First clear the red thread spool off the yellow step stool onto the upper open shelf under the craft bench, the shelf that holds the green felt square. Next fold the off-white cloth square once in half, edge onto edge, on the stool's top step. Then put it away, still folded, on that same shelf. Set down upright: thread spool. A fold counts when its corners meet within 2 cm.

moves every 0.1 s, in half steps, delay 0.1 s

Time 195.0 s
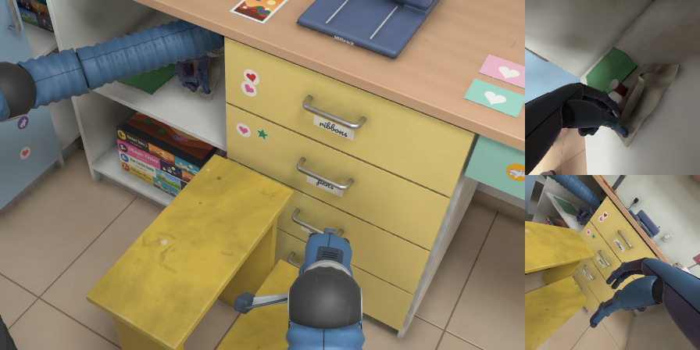C548 R523705382504598521519479596065t515501643i524581642m506581642r491531571e507684228 L467757558504600498590495457017t515474644i524442642m506443642r491468571e379703487

Li500505500m500505500
Lt500495499i500505500m500505500
Lt500495499i500505500m500505500
Lt500495499i500505500m500505500
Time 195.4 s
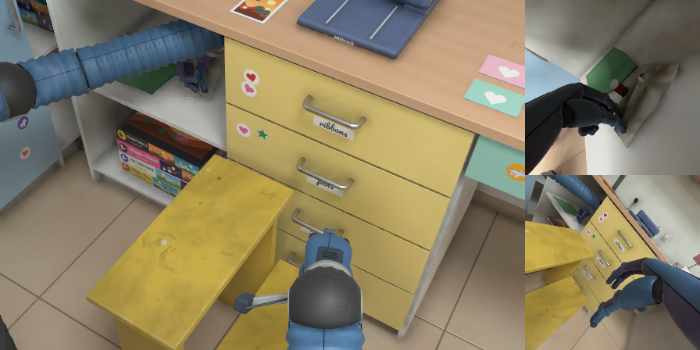C548 R523705382504598521519479596065t515501643i524581642m506581642r491531571e507684227 L467757558504600498590495457003t515467644i524448642m506449642r491468571e379703487

Lt500495499i499505500m500505500
Lt499495499i499505500m500505500
Lt499500500i499506500m500506499
Li500507499m500502499
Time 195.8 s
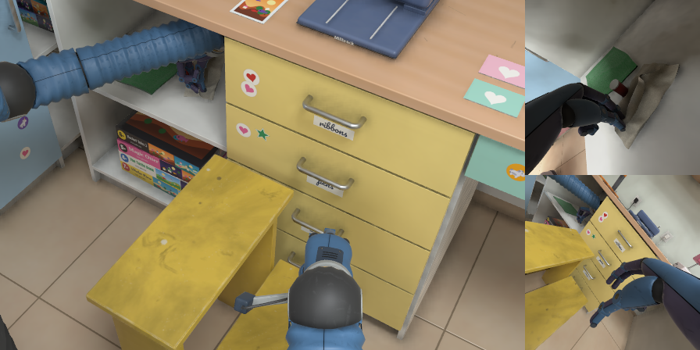C548 R523705382504598521519479596065t515501643i524581642m506581642r491531571e507684227 L467757558504600498590495457000t515464643i524451643m506452644r491468571e379703487

Lm500503498
Lt500493499i498503497m500504497r500500499
Lt501487499i497505497m500507497r500500496
Lt501483498i497507496m499508495
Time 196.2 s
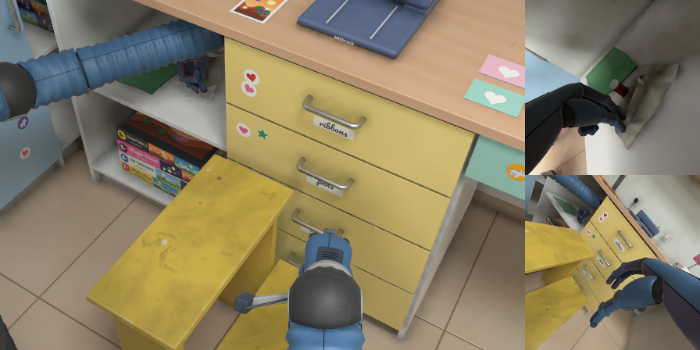C548 R523705382504598521519479596065t515501643i524581642m506581642r491531571e507684227 L467757558504600498590495457000t515465644i524453643m507453643r491468570e379703487

L494494498r500500496
L488492497r500499496
L484490495m500508496
L482492495r500499497
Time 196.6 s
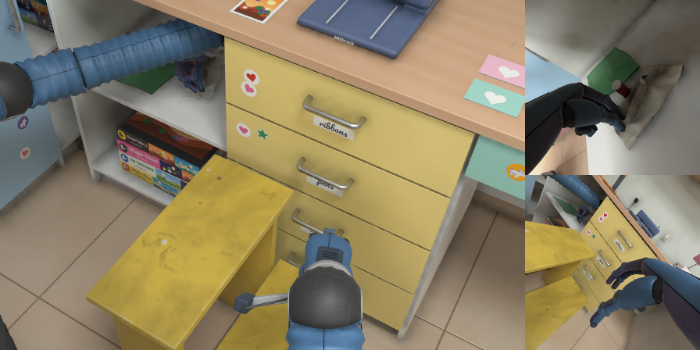C548 R523705382504598521519479596065t515501643i524581642m506581642r491531571e507684228 L465757558504600498590495457000t515465643i524453643m506453643r491468564e378703487

L484492497r500499497
L482496497r500499497
L484498495r500499497e482498503
L484500495r500499497
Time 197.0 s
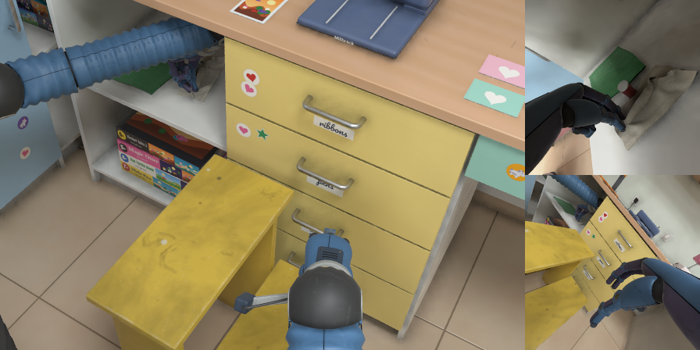C548 R523705382504598521519479596065t515501643i524581642m506581642r491531571e507684227 L461756557504600498590495457000t515465643i525453643m507453643r491466560e374703488

L484500495r500498498
L486500497
L492498499
hold
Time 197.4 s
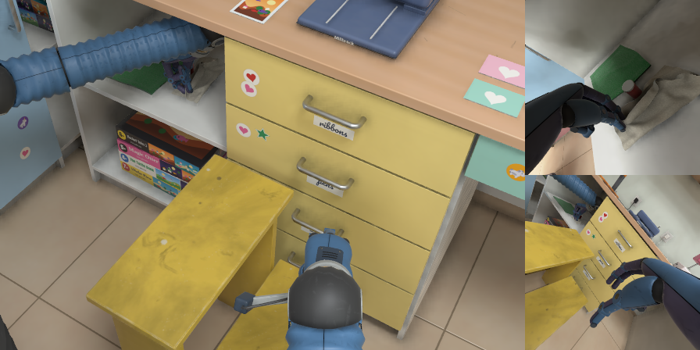C548 R523705382504598521519479596065t515501643i524581642m506581642r491531571e507684227 L458757557504600498590495457000t515465643i525453643m507453643r491464558e370703488

L500498498
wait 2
L502496496500504500500
L503498492500510500500
L505498490500512500500
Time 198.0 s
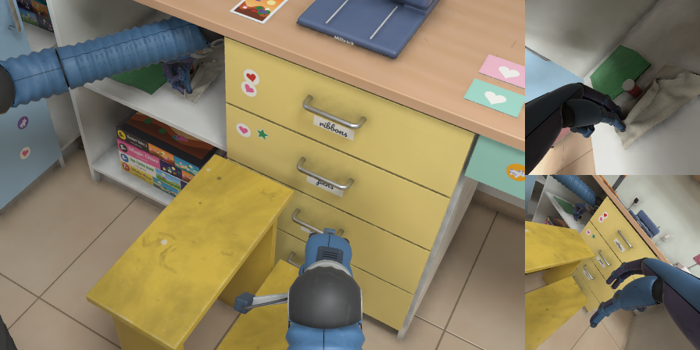C548 R523705382504598521519479596065t515501643i524581642m506581642r491531571e507684228 L458757556504600498589495456000t515465643i525453643m507453643r491464558e369703488

L505496492500512500500
L505496492500512500500
L503498492500512500500
L503498492500512500500
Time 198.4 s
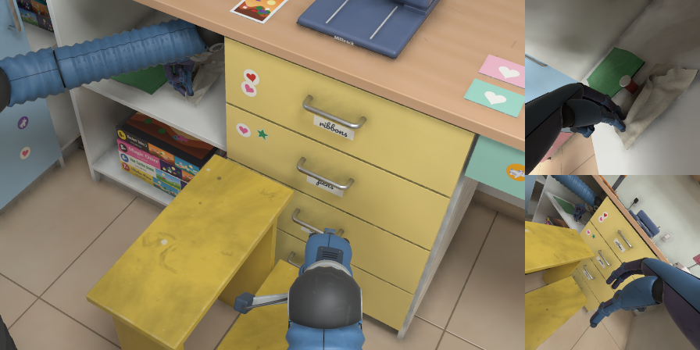C548 R523705381504598521519479596065t515501643i524581642m506581642r491531571e507684228 L459757554504600498585495448000t515465643i525453643m507453643r491464558e367703489

L505496492500512500500
L505496492500512500500
L505498492500512500500
hold
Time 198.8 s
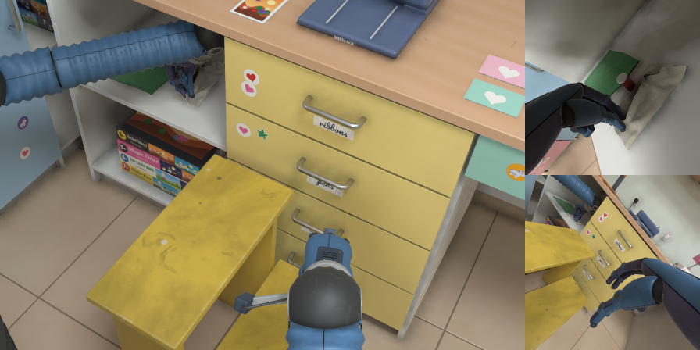C548 R523705382504598521519479596065t515501643i524581642m506581642r491531571e507684228 L460757553504600497580495440000t515465643i525453643m507453643r491464558e365702489

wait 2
Lt501487499i498506497m499506496
Lt500496500i499499498m499499498r500502505
Lt500507501i499491499m500491499r500504509
Lt500511501i499490500m500489500r500502507
